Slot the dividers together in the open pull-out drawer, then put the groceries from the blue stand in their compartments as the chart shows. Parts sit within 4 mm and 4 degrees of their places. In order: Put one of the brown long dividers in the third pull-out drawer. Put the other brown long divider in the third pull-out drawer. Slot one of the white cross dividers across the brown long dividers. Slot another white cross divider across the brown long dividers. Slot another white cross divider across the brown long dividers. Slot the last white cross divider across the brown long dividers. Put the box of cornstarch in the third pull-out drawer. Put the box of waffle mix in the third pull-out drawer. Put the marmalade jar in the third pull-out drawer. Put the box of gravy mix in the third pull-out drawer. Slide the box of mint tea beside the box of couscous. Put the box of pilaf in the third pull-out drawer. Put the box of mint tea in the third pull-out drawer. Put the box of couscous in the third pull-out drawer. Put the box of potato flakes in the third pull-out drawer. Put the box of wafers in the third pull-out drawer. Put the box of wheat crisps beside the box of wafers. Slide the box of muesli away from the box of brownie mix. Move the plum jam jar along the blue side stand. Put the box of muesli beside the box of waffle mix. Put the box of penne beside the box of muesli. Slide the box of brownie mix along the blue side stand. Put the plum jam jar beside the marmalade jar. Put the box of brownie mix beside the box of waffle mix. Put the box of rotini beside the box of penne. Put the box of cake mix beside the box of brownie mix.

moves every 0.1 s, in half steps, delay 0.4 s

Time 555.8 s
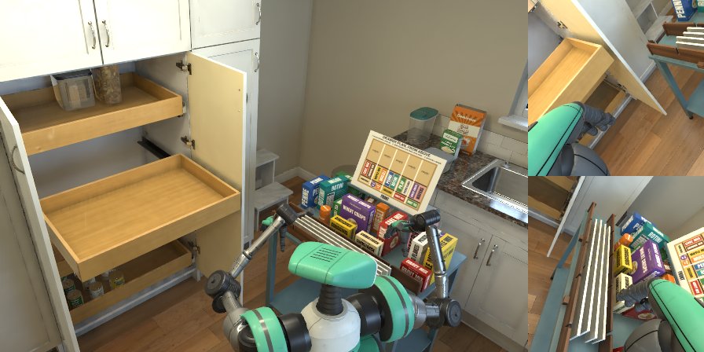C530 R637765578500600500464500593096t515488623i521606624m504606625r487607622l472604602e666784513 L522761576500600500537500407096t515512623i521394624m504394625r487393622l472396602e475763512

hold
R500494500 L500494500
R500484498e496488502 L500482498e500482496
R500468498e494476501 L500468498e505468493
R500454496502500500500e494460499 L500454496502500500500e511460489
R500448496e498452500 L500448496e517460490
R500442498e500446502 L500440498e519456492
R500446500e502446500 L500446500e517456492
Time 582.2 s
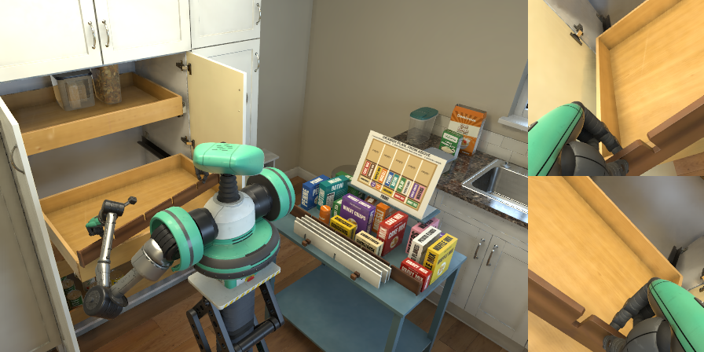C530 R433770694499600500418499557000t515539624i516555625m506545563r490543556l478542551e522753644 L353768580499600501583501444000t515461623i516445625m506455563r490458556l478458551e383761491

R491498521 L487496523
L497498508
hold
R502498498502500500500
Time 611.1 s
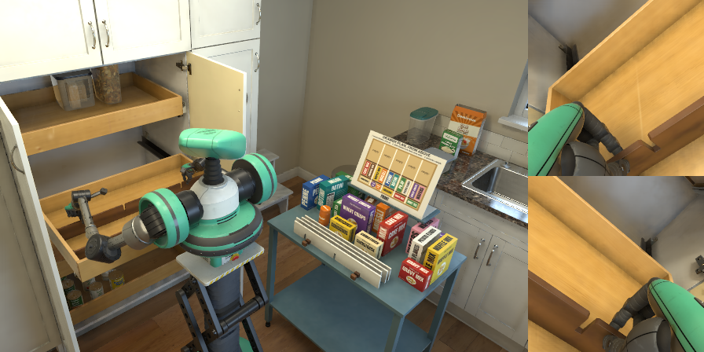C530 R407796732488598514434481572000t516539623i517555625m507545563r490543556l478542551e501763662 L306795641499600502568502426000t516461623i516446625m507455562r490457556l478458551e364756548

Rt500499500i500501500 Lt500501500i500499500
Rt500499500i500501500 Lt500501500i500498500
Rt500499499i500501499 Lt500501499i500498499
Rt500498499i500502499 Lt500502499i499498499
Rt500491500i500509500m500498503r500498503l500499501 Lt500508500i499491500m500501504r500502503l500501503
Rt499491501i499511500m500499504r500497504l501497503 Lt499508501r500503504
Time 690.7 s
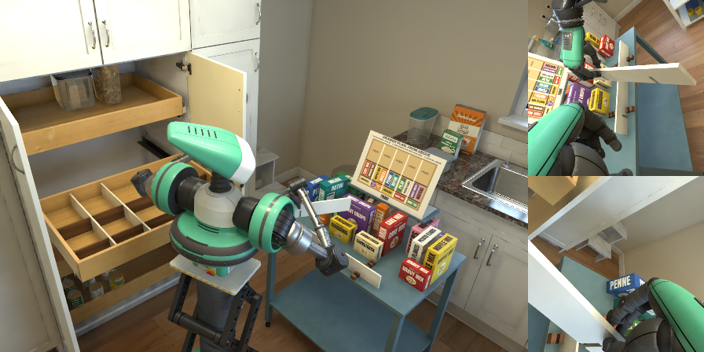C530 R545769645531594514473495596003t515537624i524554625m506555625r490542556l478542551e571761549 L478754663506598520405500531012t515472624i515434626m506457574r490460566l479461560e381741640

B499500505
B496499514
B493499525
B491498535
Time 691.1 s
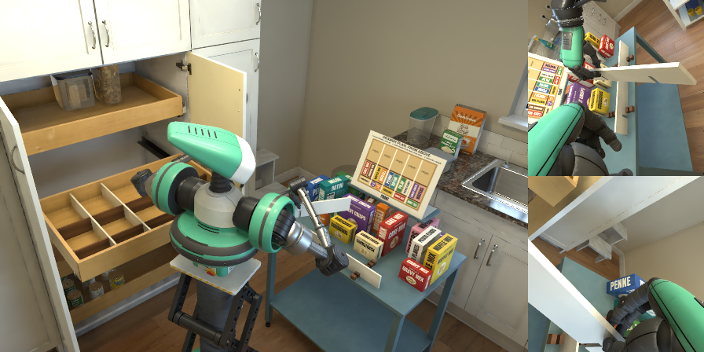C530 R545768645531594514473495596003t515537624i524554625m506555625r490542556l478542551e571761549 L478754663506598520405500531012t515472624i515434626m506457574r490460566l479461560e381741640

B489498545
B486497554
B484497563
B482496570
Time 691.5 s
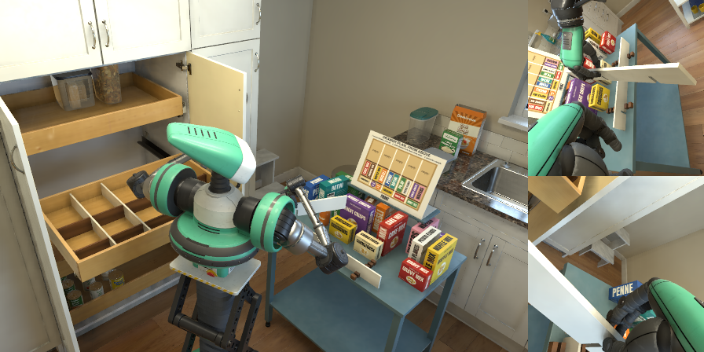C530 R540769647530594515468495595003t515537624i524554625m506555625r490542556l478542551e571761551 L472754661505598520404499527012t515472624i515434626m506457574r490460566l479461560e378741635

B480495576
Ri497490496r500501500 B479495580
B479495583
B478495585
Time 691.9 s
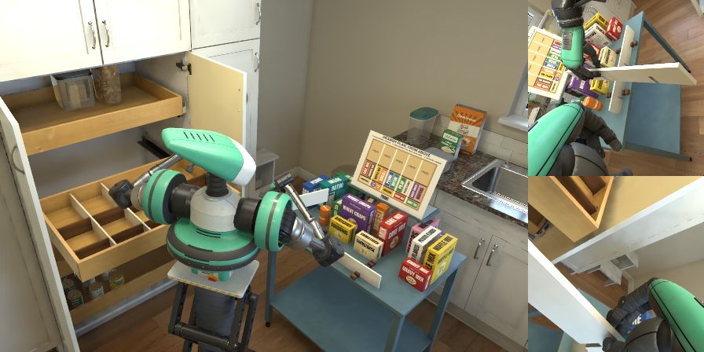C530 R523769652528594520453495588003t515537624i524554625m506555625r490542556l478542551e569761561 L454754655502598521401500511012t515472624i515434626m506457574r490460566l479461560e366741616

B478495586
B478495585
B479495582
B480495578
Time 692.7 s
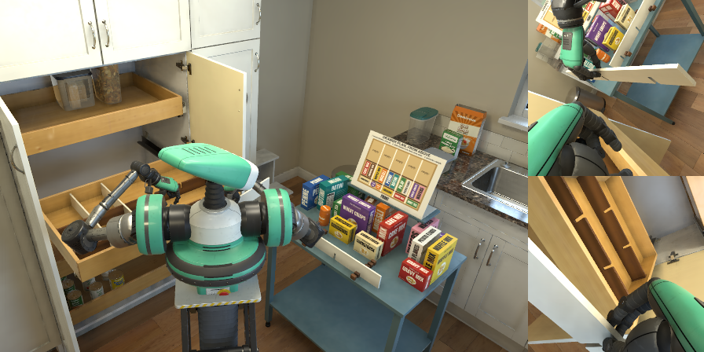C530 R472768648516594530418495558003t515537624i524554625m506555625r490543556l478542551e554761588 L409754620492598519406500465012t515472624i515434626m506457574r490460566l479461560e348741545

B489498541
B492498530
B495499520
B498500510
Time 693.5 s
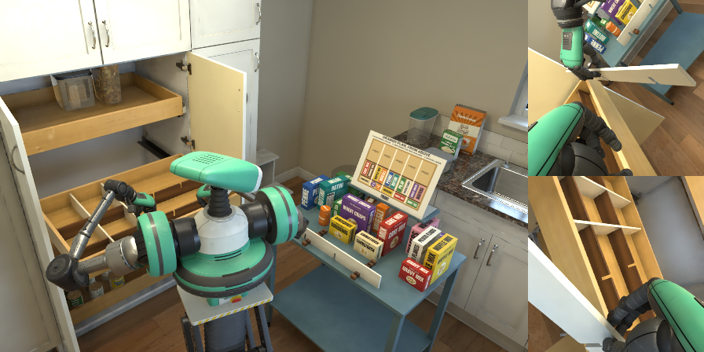C530 R446768637507594533406495534003t515537624i524554625m506555625r490543556l478542551e539761601 L392754592487598517419500442012t515472624i515434626m506457574r490460566l479461560e354741501

B528483524
B534481528
B539478532
B541477535
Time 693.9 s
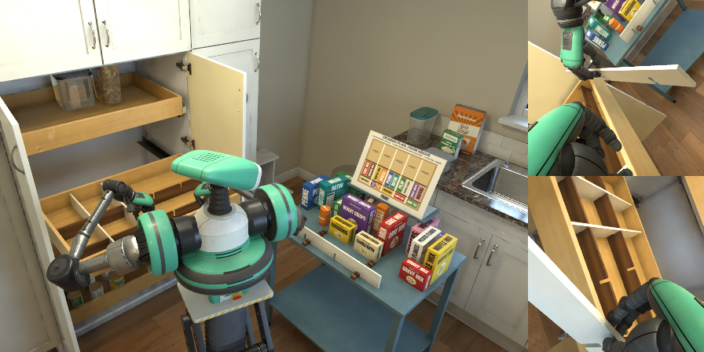C530 R443768640506594534405495532003t515537624i524554625m506555625r490543556l478542551e538761606 L391754594487598517420500439012t515472624i515434626m506457574r490460566l479461560e355741502

B543476538
B544476538
B544475537
B541476535
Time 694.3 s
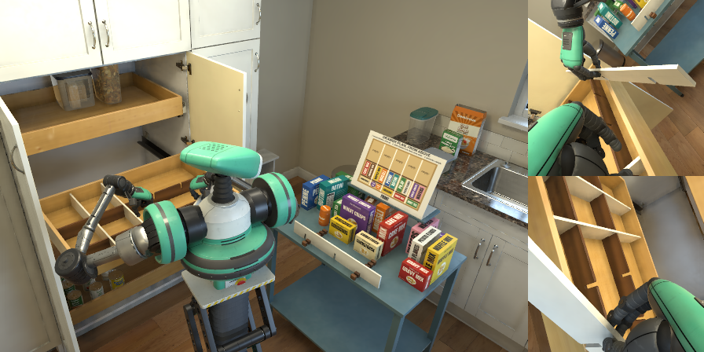C530 R435768654503594534403495524003t515537624i524554625m506555625r490543556l478542551e532761626 L386754604486598515426500433012t515472624i515434626m506457574r490460566l479461560e358741508

B538479533
B534481530
B529483525
B522487520
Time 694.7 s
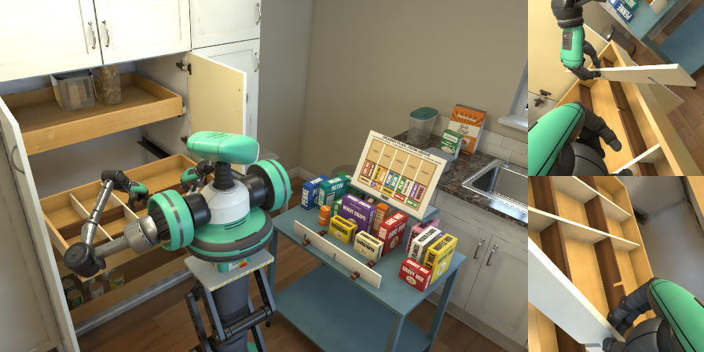C530 R422769670500594534401495513003t515537624i524554625m506555625r490543556l478542551e522761652 L379754615484598514433500426012t515472624i515434626m506457574r490460566l479461560e361741516

B516491514
B509495508
hold
hold
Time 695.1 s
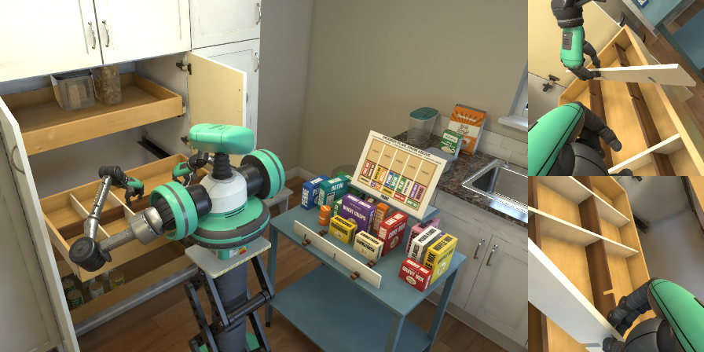C530 R411769681497594534400495505003t515537624i524554625m506555625r490543556l478542551e512761672 L373754623483598512439500420012t515472624i515434626m506457574r490460566l479461560e363741523

hold
hold
hold
hold
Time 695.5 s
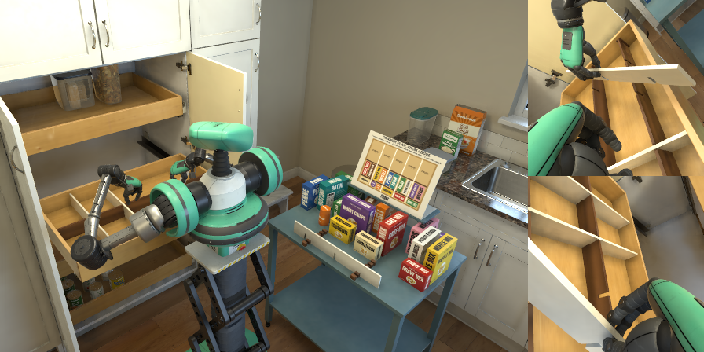C530 R408769683496594534400495503003t515537624i524554625m506555625r490543556l478542551e508761678 L371754624483598512441499419012t515472624i515434626m506457574r490460566l479461560e363741525

hold
hold
R488498503500492500500 L520502514500502500500t500503500i500497500
R471500511500482500500 L540504535500506500500t500508500i500492500
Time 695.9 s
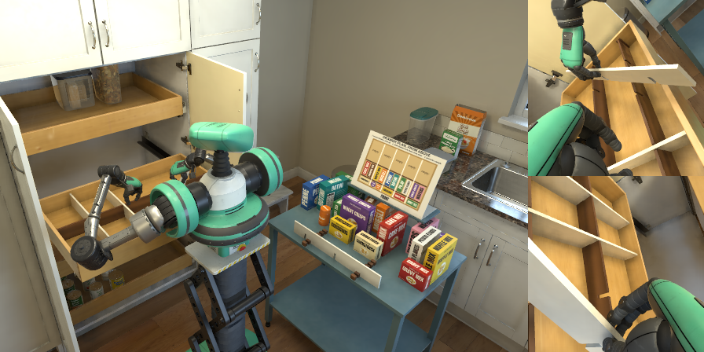C530 R408769683496594534400495503003t515537624i524554625m506555625r490543556l478542551e508761678 L371754624483598512441500419012t515472624i515434626m506457574r490460566l479461560e363741525

R456500517500472500500 L558508553500510500500t500511500i500489500
R449500520502466500500 L567508564500510500500
R445500520502464502500 L575510567502512498500
R445500520500464502500 L577510565502512498500
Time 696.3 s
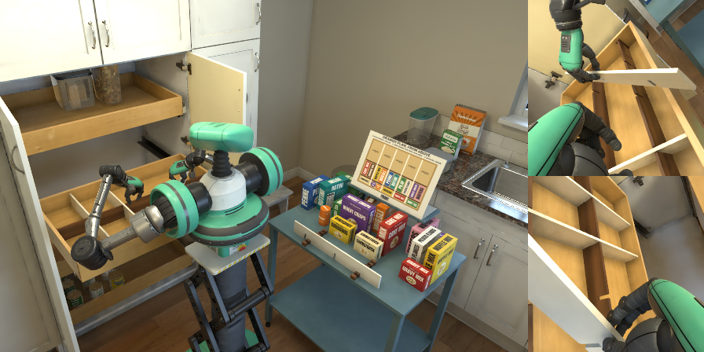C530 R406768683495594534400495500003t515537624i524554626m506555625r490543556l478542551e508761678 L374754626483598512440500420015t515474624i515432626m506456574r490460566l479461560e363742526

R445500520500464502500 L577510565502512498500
R443498520502464502500 L575508565502512500500
R443500520502464502500 L573508565502510500500
R445500520500464500500 L567508560502510500500
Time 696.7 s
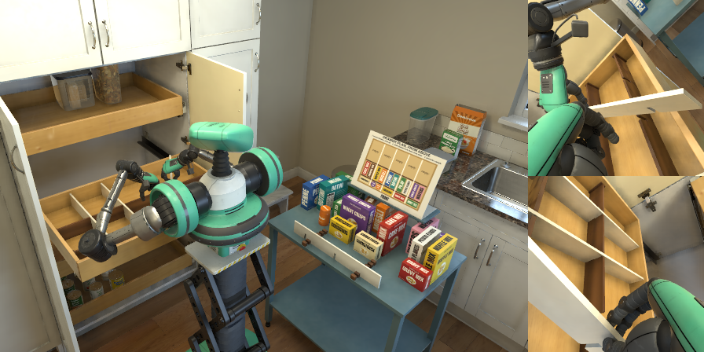C530 R396769688488594533403495477003t515537624i524554625m506555625r490543556l478542551e502758680 L388756639485598513434500425029t515483624i515422626m506456574r490460566l479461560e363747542

R447500520500464500500 L555506549502508498500
R450498518500466502500 L540506535502506498500
R458498513502474502500 L522502517
R469498508502482502500 L507500505
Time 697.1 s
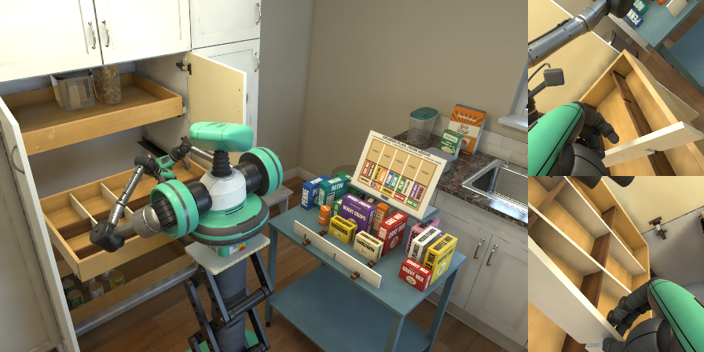C530 R384770692480594529412495454003t515537624i524554625m506555625r490543556l478542551e492754681 L403758652485598515429500430029t515484624i515422626m506456574r490460566l479461560e365751559

R483498504502490502500
hold
R502498500500500500500
hold
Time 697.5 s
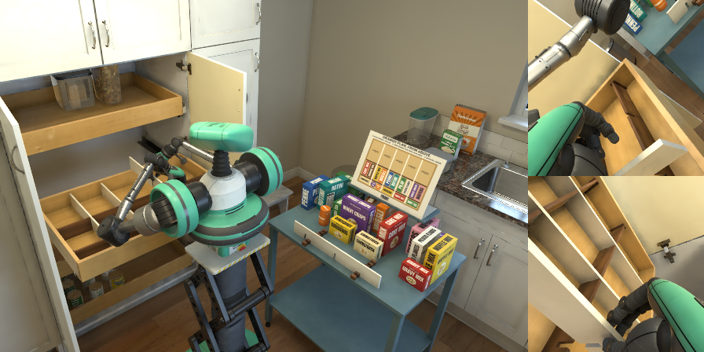C530 R374770696474593525423496436003t515537624i523554625m506555625r490543556l478542551e481749681 L410759658487598516426501433029t515484624i515422626m506456574r490460566l479461560e369752568

R502500502 L500502500
R499504508 L498516504
R496510516498502500500 L495532507500500502500
R494516513 L495542509
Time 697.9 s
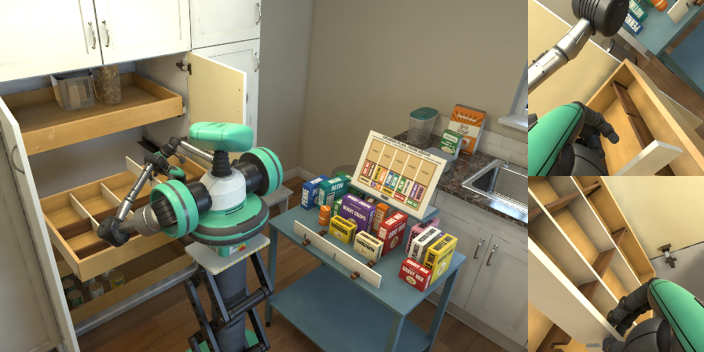C530 R373770696473593524425495434003t515537624i524554625m506555625r490543556l478542551e478747681 L410759658487598516426501433029t515484624i515422626m506456574r490460566l479461560e369752568

R497518510498502498500 L495542509
R500520504 L497538506500502500500
R500518500t501517494m500493497 L498536502
R500512498 L500534500
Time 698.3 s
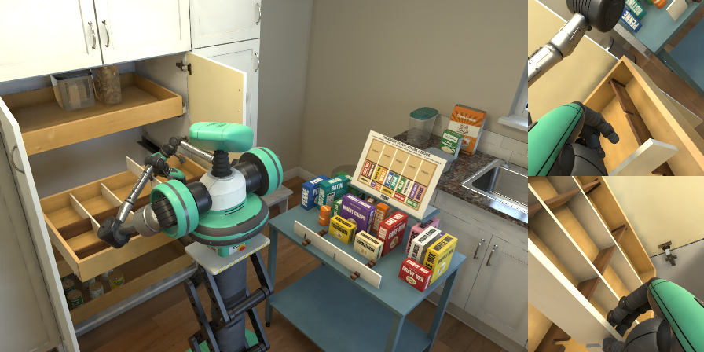C530 R372772699473594523425495435003t515537624i524554625m506555625r490543556l478542551e478747681 L410763659486598516426501433029t515484624i515422626m506456574r490460566l479461560e369753568

L500530498
L502516498
L500506500
hold
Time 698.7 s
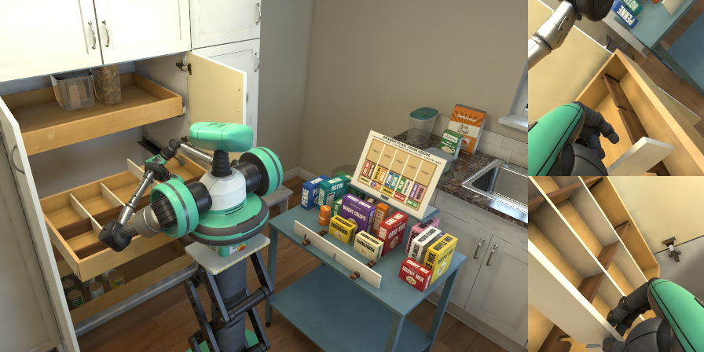C530 R372776699474594523424495435003t515537624i524554625m506555625r490543556l478542551e477748680 L409771660486598516425500433029t515484624i515422626m506456574r490460566l479461560e370755566

hold
hold
hold
L502498498
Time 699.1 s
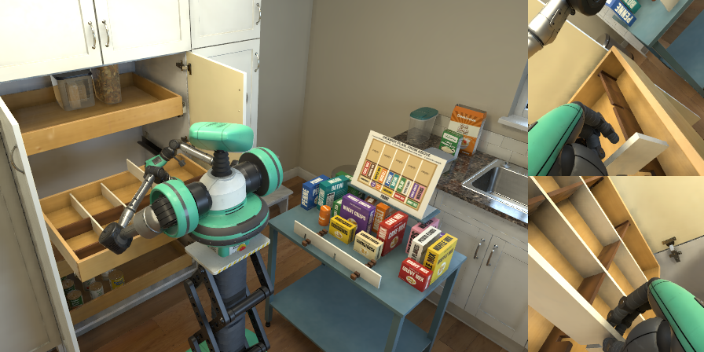C530 R372777699474594523424495435003t514537624i524554625m507555625r490543556l478542551e477748680 L409775660486598516425500433029t515484624i515422626m506456574r490460566l479461560e371757564

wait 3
Lt500494500i500505500
hold
Li500506500
Lt500496500i500506500
Lt500496500i500506500
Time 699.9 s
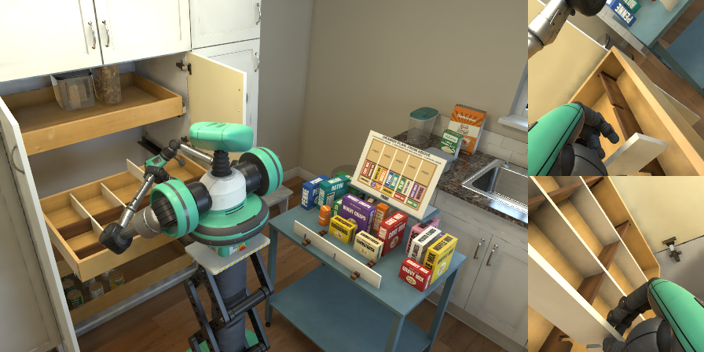C530 R372777699474594523424495435003t514537624i524554625m507555625r490543556l478542551e477748680 L409774660486598516425501433029t515484624i515422626m506456574r490460566l479461560e371757564

Li500506500
Lt500496500i500506500
Lt500496500i500506500
Lt500496500i500506500
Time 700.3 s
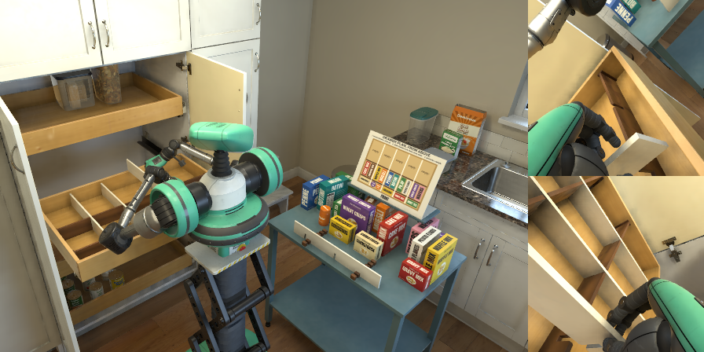C530 R372777699474594523424495435003t514537624i524554625m507555625r490543556l478542551e477748680 L409774660486598516425500433018t515476624i516431626m506457574r490460566l479461560e371757564

Lt499496500i500507500
Lt499496500i500507500
Lt500496500i501507500
Lt500495500i501507499
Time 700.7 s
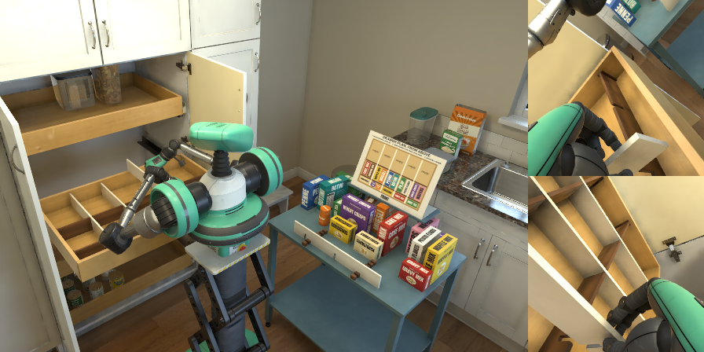C530 R372777699474594523424495435003t514537624i524554625m507555625r490543556l478542551e477748680 L409774660486598516425500433011t516472624i516437626m506457574r490460566l479461560e371757564

Lt500495500
Lt500499500i500503499
Lt501491497i502511496m500500499r500500499l500500499
Lt502482493i504519492m501500497r500500497l500500497
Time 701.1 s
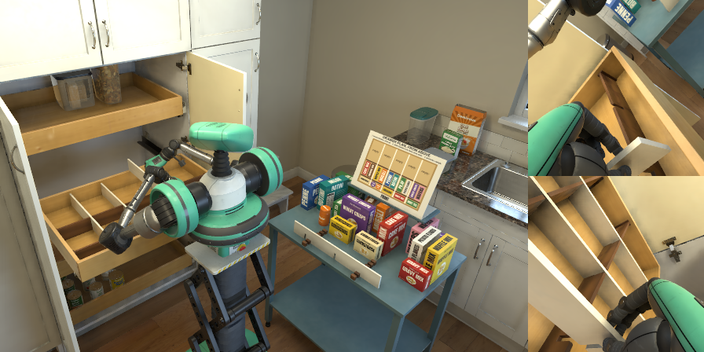C530 R372777699474594523424495435003t514537624i524554626m507555625r490543556l478542551e477748680 L409774660486598516425501433002t515468624i516445626m506457574r490460566l479461560e371757564

Lt503476490i505525488
Lm500500497r500500497l501500497
Lm500500497r500500497l501499498
Lm500500497l501499498
Lm500500497r500500497l500500498
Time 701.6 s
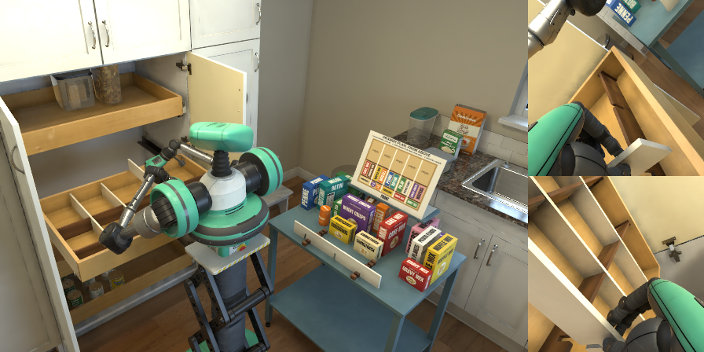C530 R372777699474594523424495435003t514537624i524554626m507555625r490543556l478542551e477748680 L409774660486598516425500433000t515466624i516448626m506456573r490460565l479461558e371757564

hold
Lm500500497r500499497l500500498
hold
R502500496t502514495i498491496m499494497 Lm500500497l500499498
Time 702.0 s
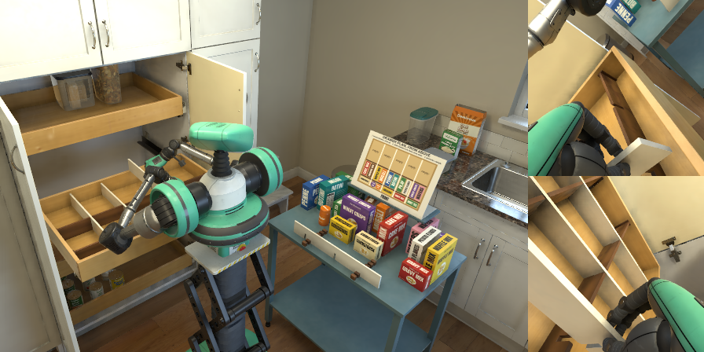C530 R372777699474594523424495435003t515537624i524554626m507555625r490543556l478542551e477748680 L409774660486598516425501433000t515465624i517448625m506456568r490460561l479460555e371757564

R509500491t502512496i498492497m499495498 Lm500499498r499499499
R514502487t502511497m500496498
R514502484t502510497i499493498
R512502485t503509497i499494498 Lt501477491m500499499r500499499l500499499
Rm499497499
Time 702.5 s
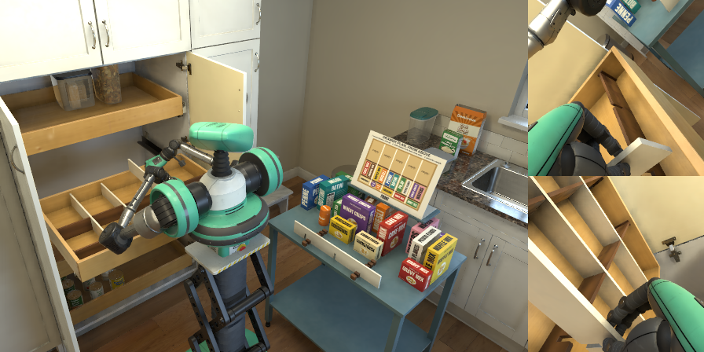C530 R372777699474594523424495435003t514536624i523554625m506555625r490543556l478542551e477748680 L409775660486598516425501433000t516465624i517448625m506456564r490459557l479459552e371757564

Rt504509498i499495498m499498499
hold
Rl501500501
R502504496t504515495i499492497m500495497r500499501 L498500502502498502500
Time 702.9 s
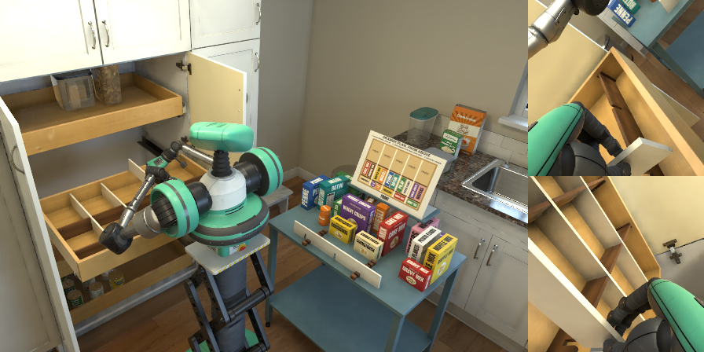C530 R374777697474594523424495435004t513536624i523554626m507555625r490543556l478542551e480750680 L409775660487598516425501434000t516465624i517448625m506455563r490458557l478458551e371757564

R500506496502498500500t505523491i498488495m500491495 L500504502502496502500
R503506492502496500500t506525490i497487495m499490495 L502506500504496502500
R507504489i496486494m499490495r500501499 L506504497
R510504485500498498500 L507502493502498500500
R510506487l500500499 L507500493
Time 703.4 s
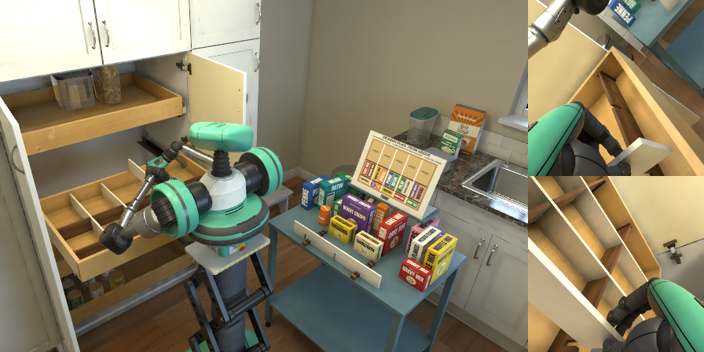C530 R374777697474594523424495435004t514536624i524554626m506555625r490543557l478542551e480750680 L410775660486598516426500433000t516465624i517448625m506455562r490458556l478458551e371757564

R507510491 L502502496498500498500
R500512498498498498500 L498506502
R500512498496498498500 L496506504
R500504496498500498500
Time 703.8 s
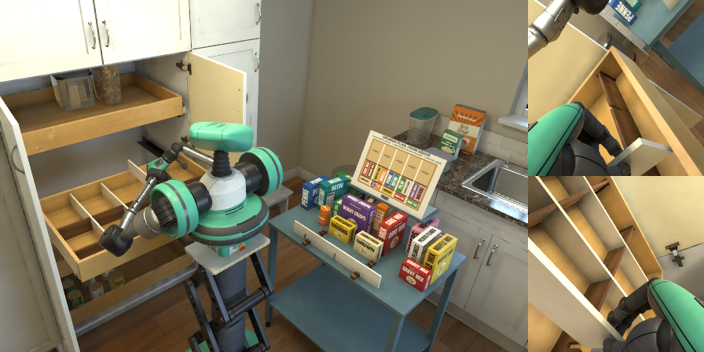C530 R375778695474593524425496434003t514537624i523554626m507554625r490543556l478541551e481751680 L411776659486597517427501432000t516465624i517448625m506455562r490458556l478458551e372758563

L498500500500498500500
hold
Rt507525489i498487494
R502504496 L498506500500500502500
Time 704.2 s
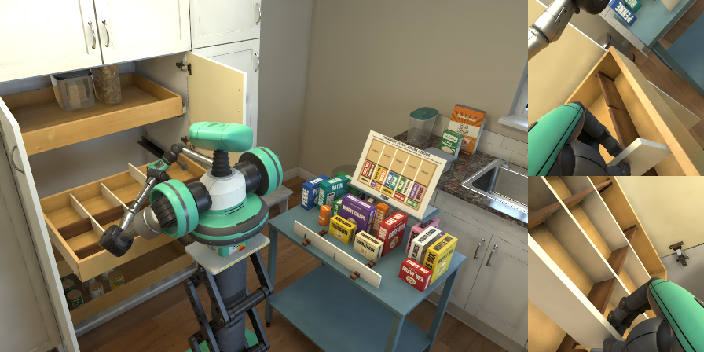C530 R375780695475594523425496433003t514536624i523554626m507554625r490543556l478541551e481752680 L411777659487598516427501432000t516465624i517448625m506455562r490458556l478458551e372758562

R502514496500500502500 L498520498502502504500
R503528494 L498534498
R502536496502500502500 L498540500
R502536496 L498538500
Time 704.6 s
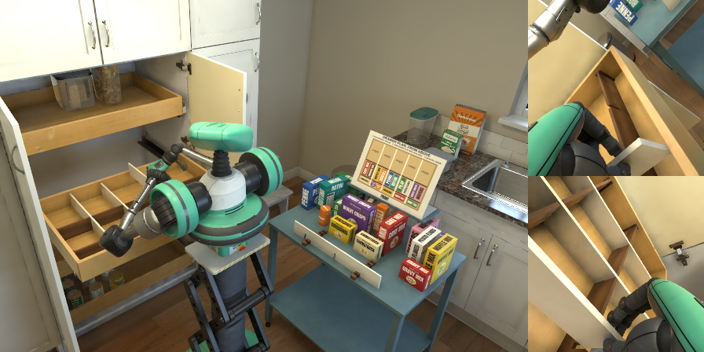C530 R375780695475594523425496434003t514537624i524554625m507554625r490543556l478541551e481752679 L411777659487598516427501431000t515465624i517448625m506455562r490458556l478458551e372758562

R502532496 L498532502
R500528496 L498530502
R500532496 L498532502
R500534498 L498536500
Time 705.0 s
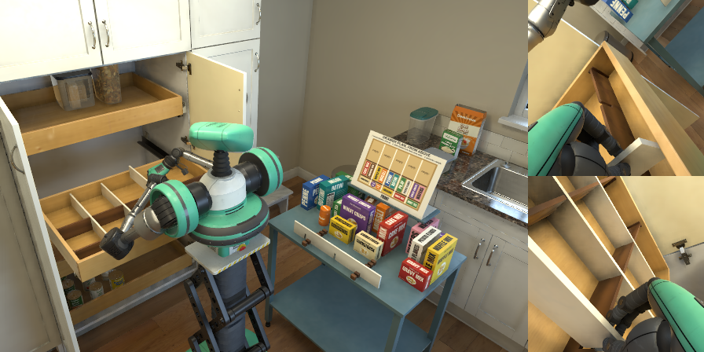C530 R375787695474593524425496434003t515537624i525554625m507554625r490543556l478541551e482754678 L411785659486598517427501432000t515465624i517448625m506455562r490458556l478458551e373760560

R502536498 L498536500
R500528498 L498530500
Ri495486494m498490496 L498516500
hold
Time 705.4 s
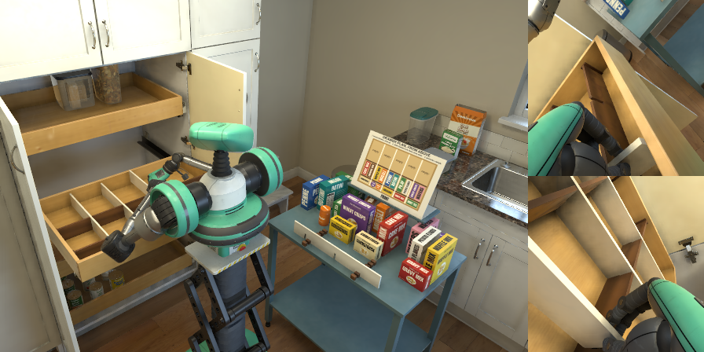C530 R375793695474593524425496434003t515537624i525554625m507554625r490543556l478541551e482756677 L411791659486598517427501432000t515465624i517448625m506455562r490458556l478458551e374762559

R500502498
hold
R500504500t504513496i500493498m500495498 Lt500488496i502512495
Rt501500500i501500500m501500500 Lt499500500i500500501
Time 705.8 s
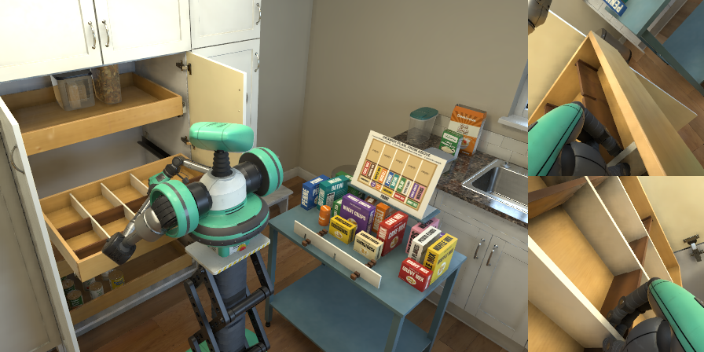C530 R375797695474593524425496434003t514537624i523554625m506554625r490543556l478541551e482757676 L411795659486597517427501432000t515465624i517448625m506455562r490458556l478458551e375763557

Rt500499500i500501500m500501500 Lt500501500i500499500
Rt501499500i499502500m500502500 Lt500502500i500499500
R500502500t501499500i499502500m500502500 Lt500502500i500499500
Rt501498500i500503500m500503500 Lt500503500i500498500
Rt501492500i500509500m500509500r500498503l500499503 Lt500507500i498489499m500502503r500500503l500501503
Ri501510500m500509500r500497504 Li498487499m500501503r500501504
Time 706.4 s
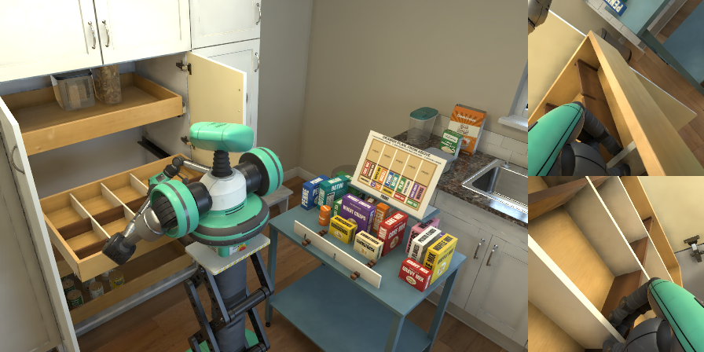C530 R376798695474593524425496434006t513534624i523555626m506555625r490543556l478541551e482757676 L411795659485597517427501432002t515467624i516446626m506455562r490458556l478458551e375763557

Rt501496500r500498506l501498506 Lt500503500i499490499m500500506r500503505l501502506
Rl501499503 Li500497500m500500504r500501505l500501503
Ri501501500 Lm500502505r500500504l500500503
Rr500500502l500500502 Lm500501504r500499503l500500502
